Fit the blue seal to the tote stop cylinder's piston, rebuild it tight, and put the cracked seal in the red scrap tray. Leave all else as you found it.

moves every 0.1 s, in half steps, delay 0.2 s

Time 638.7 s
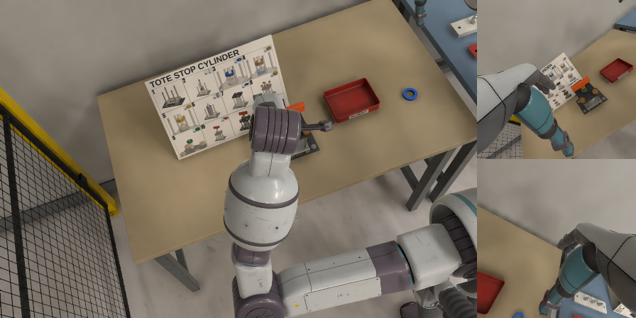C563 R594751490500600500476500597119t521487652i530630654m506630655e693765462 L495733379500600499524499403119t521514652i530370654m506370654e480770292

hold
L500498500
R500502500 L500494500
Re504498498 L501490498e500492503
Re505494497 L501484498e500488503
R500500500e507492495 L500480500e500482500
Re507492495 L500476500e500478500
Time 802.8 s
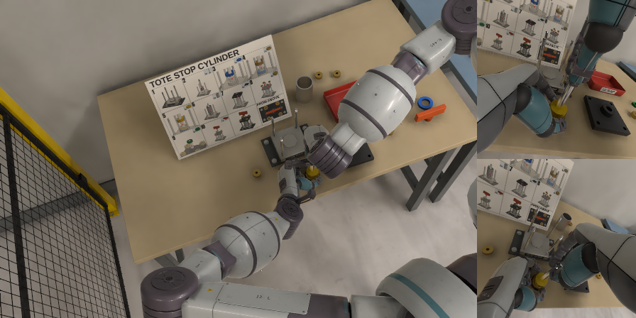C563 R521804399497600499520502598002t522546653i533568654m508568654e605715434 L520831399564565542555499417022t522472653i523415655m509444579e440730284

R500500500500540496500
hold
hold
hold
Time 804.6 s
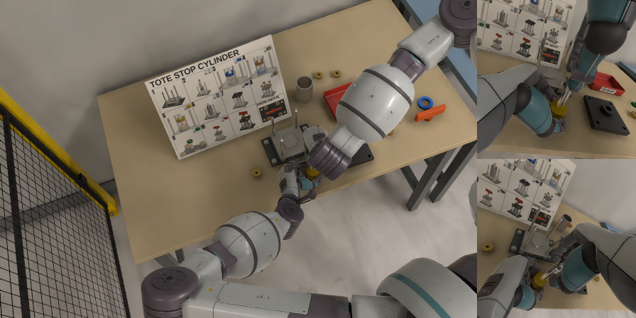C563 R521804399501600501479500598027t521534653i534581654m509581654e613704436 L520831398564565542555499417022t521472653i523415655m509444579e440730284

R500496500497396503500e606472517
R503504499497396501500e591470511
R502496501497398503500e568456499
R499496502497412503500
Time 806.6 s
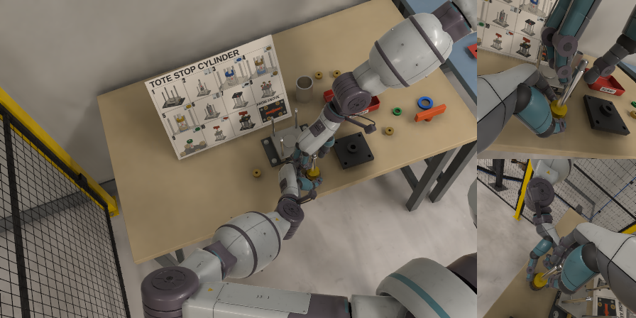C563 R521804399501600500412501453026t521534653i534581654m509581654e637694439 L520831398564565542555499417022t522472653i523415655m509444579e440730284

R500502500500454500500e507582514
R499502502498440499500
R499500502498428499500e472576505
R498502499498412499500e446562499
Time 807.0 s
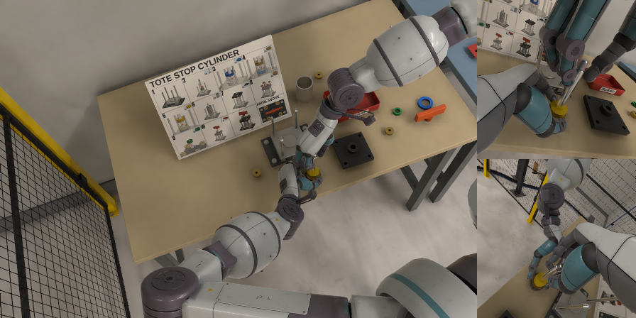C563 R521804398501600501427501432026t521534653i534581654m509581654e639709441 L520831398564565542555499417022t521472653i523415655m509444579e440730284

R496502498500400500500
R496502498501398498500e402532484
R498502499502398496500e392512478
R498500499502396496500e390500473
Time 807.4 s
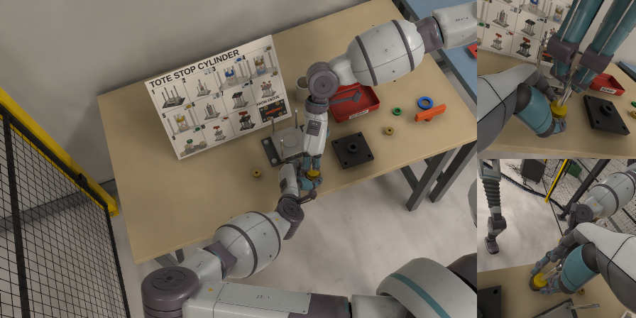C563 R521804399499600500494500400026t521534653i534581654m509581654e625721440 L520831398564565542555499417022t522472653i523415655m509444579e440730284

R498502499502396496500
R498502499504396495500e399490466
R498500499504396495500e407464463
R498498499505398498500e422454464
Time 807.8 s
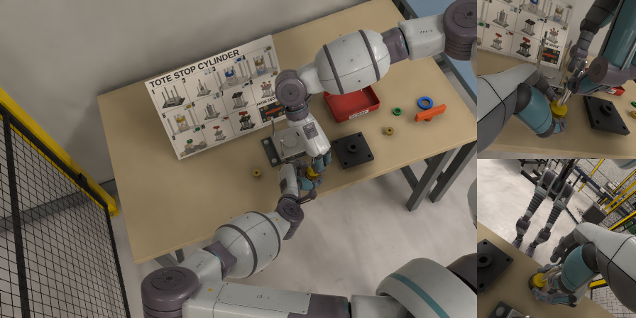C563 R521804398498600499557500418026t521534653i534581654m509581654e605721434 L520831398564565542555499417022t522472653i523415655m509444579e440730284

R498500499505398498500e437462469
R500502500505396498500e450472474
R499500502503416497500
R497498501503456499500e483478488
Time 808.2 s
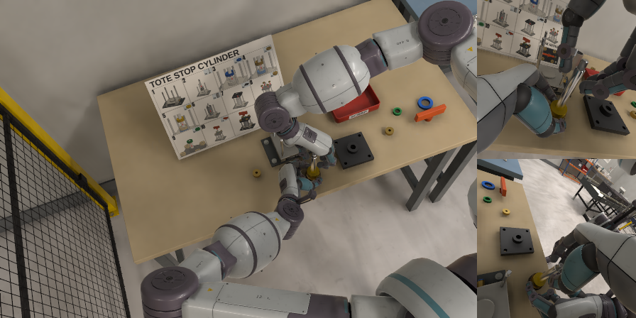C563 R521804398499600499600500490026t521534653i534581654m509581654e592714428 L520831398564565542555499417022t522472653i523415655m509444579e440730284

hold
R499500502
hold
Rt500503500i500498500m500497500
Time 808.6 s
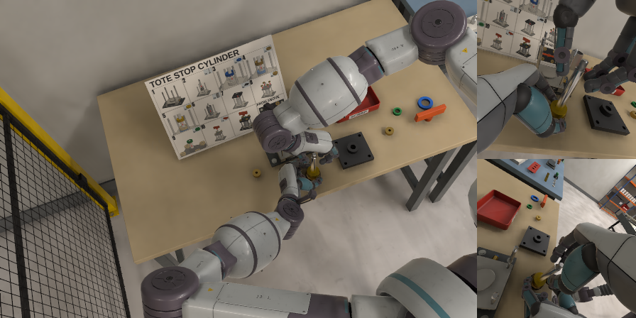C563 R521804398500600499600500510026t521534653i534581654m509581654e590712427 L520831398564565542555499417022t522472653i523415655m509444579e440730284

R500500500t500505500i500496500m500496500
R500502500m500496500
Rt500504500i500496500m500496500
Rt500503500i500496500m500496500
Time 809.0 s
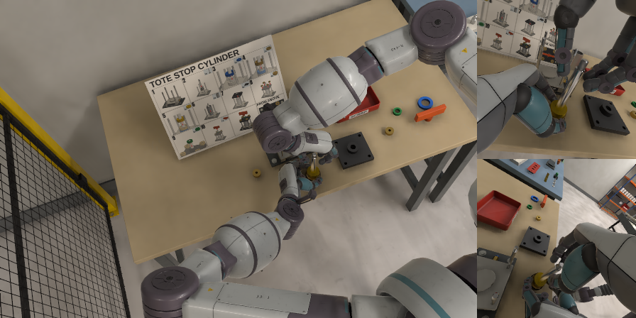C563 R521804398500600500600500509020t521538653i534579654m509578654e590712427 L520831398564565542555499417022t521472653i523415655m509444579e440730284

Rt500503500i500496500m500496500
Rt500503500i500496500m500495500
Rt500501500i500496500m500495500
Rt500498500i500496500m500495500
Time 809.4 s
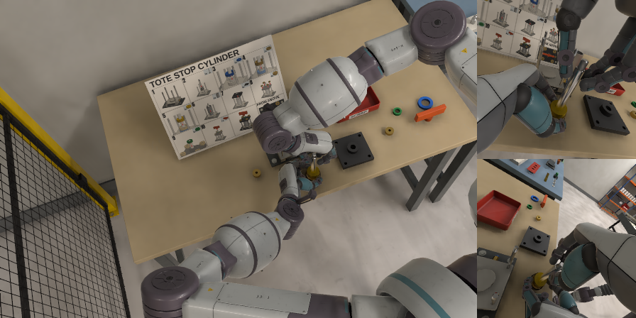C563 R521804398500600500600500509011t522541653i534573654m509572654e590712427 L520831398564565542555499417022t522472653i523415655m509444579e440730284

Ri499495500m500495500
Rt500499500i499500500m500495500
Rt500507499i499498499m500499499
Rt501512497i499496498m500498497
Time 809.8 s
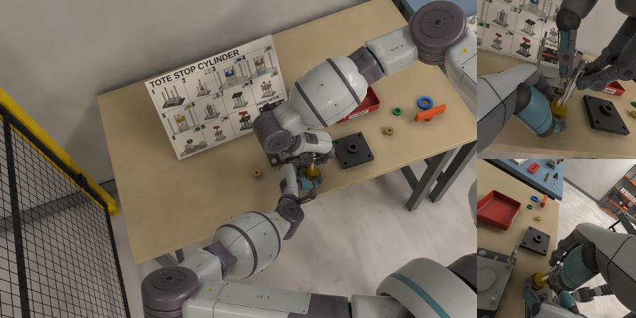C563 R521804398500600500600500509008t522540653i534570655m509566655e590712427 L520831398564565542555499417022t521472653i523415655m509444579e440730284

Rt501512497i499495498m500497497
R500500500500518500500t501512496i499494497m500495497 L500500500500498500500
R502500501502558501500t501514496i499492498 L500500500500496500500
R501500503500590500500i498492498m499495498e533524519 L500500500500492500500
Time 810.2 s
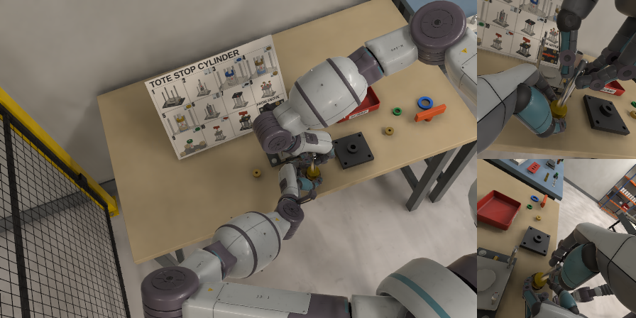C563 R521804398500600500600500508005t522543653i534570654m509566653e591712427 L520831398564565542555499417022t521472653i523415655m509444579e440730284

R501500503500602500500t503516495i498492497m499493497 L502500501500492500500
R502500501500604500500t505518494i498492496m499492496e555524528 L500500500500492500500
R502500501497604501500t506520493i498491496e574514531 L501500498500492500500
R500500500497604503500t507521493i498489496m499492496 L501500498500490500500
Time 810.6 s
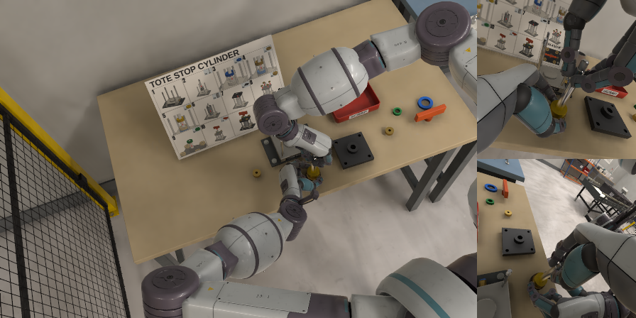C563 R521804399500600502584501446002t519544652i534569654m509566653e599718431 L520831398562565545560499420022t521472653i523416655m509444579e440730285

R500498500497604501500e591510532 L500500500500490500500
R502500501497604501500i497488496m500493497e602498530 L500500500500492500500
R502500501498604504500e604490527 L498500499500492500500
R501500498498604504500t506519493i497489496e606478521 L498500499499492502500
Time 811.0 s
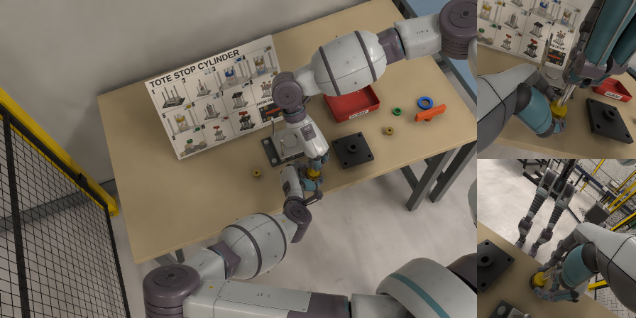C563 R521804399502600502514501401000t518547652i535569654m508561651e616718438 L520830398558565549565499424022t521473653i523416655m509444579e441731286

R501500498498604504500t506520493i497488496m500495498 L500500500497492501500e503496514
R503500499500598504500 L497500501498492499500
R503500499500584504500e555434499 L497500501500496500500
R501500498500572504500
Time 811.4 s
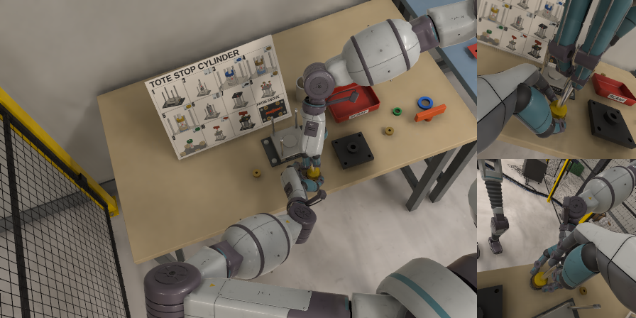C563 R521804399502600501442502418000t518547652i535569655m509562652e635710441 L520830398555565552569499428022t521473653i523416655m509444579e441731288

R498502499500558504500e502408486
R498502499500536504500
R501502498499520502500
R502502501500514500500t506520493i496487495m499494497 L502500501
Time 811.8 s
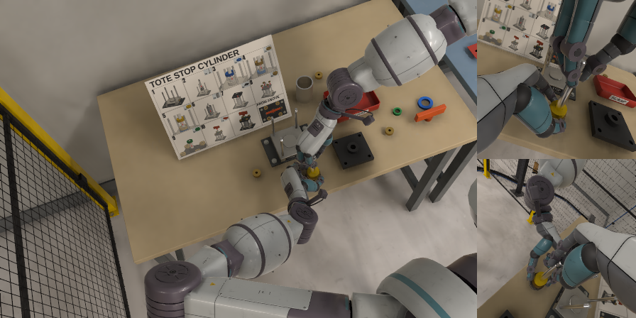C563 R521804398501600500414501449000t518548652i536569655m509562652e636694439 L520830398555565553570499428022t521472653i523416655m509444579e441731288

R502502501502512501500 L502500501500498500500
R500502500502512501500
R498502499502512501500
R498502499502512501500
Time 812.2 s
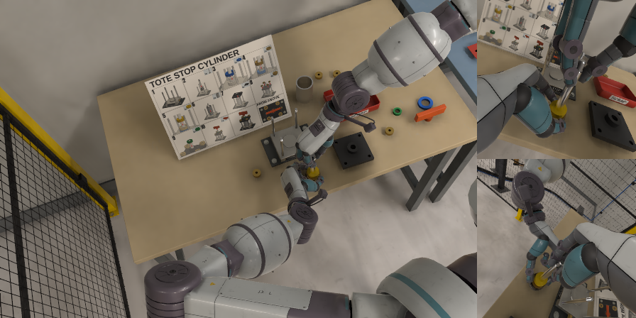C563 R521804399501600500410501456000t517548652i536569655m508561652e634686436 L520830398554565553570499429022t521472653i523416655m509444579e441731288

R500502500500512500500 L499500502500498500500
R500502500500512500500
R499502502502512501500
R499502502501512498500e444432457
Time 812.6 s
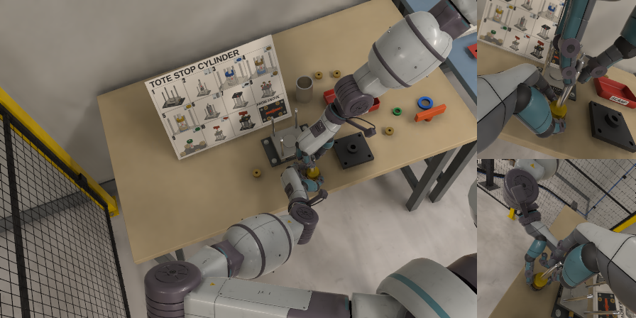C563 R521804398500600500406500465000t517548652i536569655m508561651e628677432 L520830398554565553571499429022t521472653i523416655m509444579e441731288

R503502499501510498500e471464477 L500500500e502494512
R504502500501510498500e497494497 L502500501500498500500e502494512
R501502503500512500500e508508506 Le500498504
R497502503500514500500e524528519
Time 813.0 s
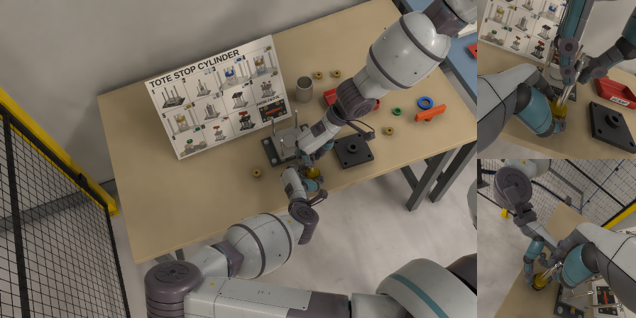C563 R521804398501600500404501473000t517548652i536569655m508561651e622669427 L520830398554565554571499430022t520472653i523416655m509444579e441731289

R497502501502512501500
R497502501502516501500 L500500500499498502500
R501504503500534500500e567604548 L500500500499496502500
R501504503500552500500 L500500500500496500500
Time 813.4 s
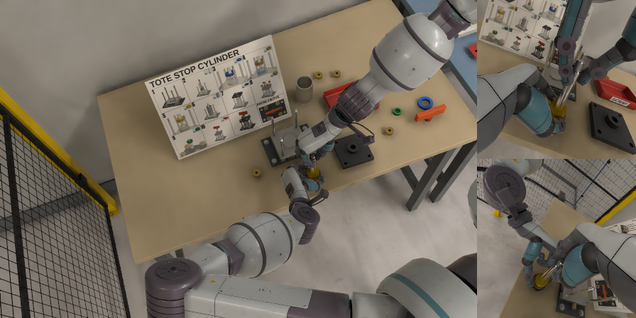C563 R521804398501600500401501483000t517549651i536569655m508561651e629677432 L520830398553565554572499430022t521472653i523416655m509444579e441730290

R500502504502562501500e542602533 L499500502500496500500
R499502502504574502500 L500498500499494502500
R497502501504588500500e472568510 L499496497499492502500
R497502501503598499500e436546501
